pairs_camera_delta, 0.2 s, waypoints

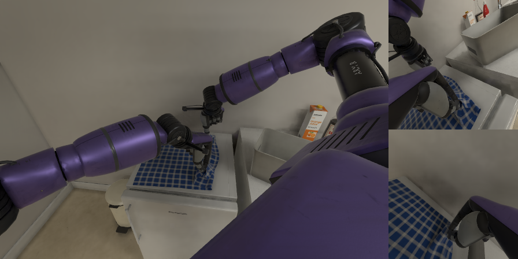R 80 17 1096, 4 83 56, 7 -56 83, 0, tips 27 71 216, 29 95 217, 11 79 110, -17 75 98, -39 74 89. L 43 180 856, 9 84 53, -50 50 -71, 0, tips 26 -69 216, 29 -95 218, 12 -79 110, -18 -75 98, -39 -73 89. Head -38 34. Camera 727, 1 -82 -57

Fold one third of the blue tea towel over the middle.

R: position x=-9 y=+13 z=+10 rotation rx=+0.4 ry=-0.6 rz=+0.8 thumb thumb_x=+3 thumb_y=+26 thumb_z=-10 index index_x=+4 index_y=-23 index_z=-10 middle middle_x=+0 middle_y=-1 middle_z=+0 ring ring_x=+0 ring_y=+0 ring_z=+0 little little_x=+1 little_y=-1 little_z=+1 | L: position x=-8 y=+13 z=+11 rotation rx=+1.5 ry=-0.6 rz=+2.6 thumb thumb_x=+3 thumb_y=-27 thumb_z=-10 index index_x=+4 index_y=+25 index_z=-10 middle middle_x=+0 middle_y=+0 middle_z=+1 ring ring_x=+0 ring_y=+0 ring_z=-1 little little_x=+1 little_y=+0 little_z=+0 | head pan=+0.0 tilt=-0.2
